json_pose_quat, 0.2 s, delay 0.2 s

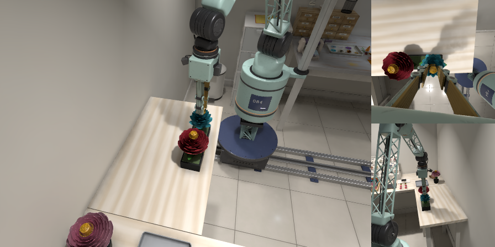R 576 -306 197, 0 0 -100, -99 17 0, 34. Base. Camera 1278 -208 788, -69 -17 -70, -23 97 0
{"arm": {"position": [0.576, -0.306, 0.197], "rotation": [0.000, 0.644, -0.765, 0.002], "gripper": 0.034}, "base": [0.000, 0.000, 0.000]}

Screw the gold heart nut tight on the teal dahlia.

{"arm": {"position": [0.576, -0.307, 0.197], "rotation": [0.000, 0.859, -0.513, 0.002]}}
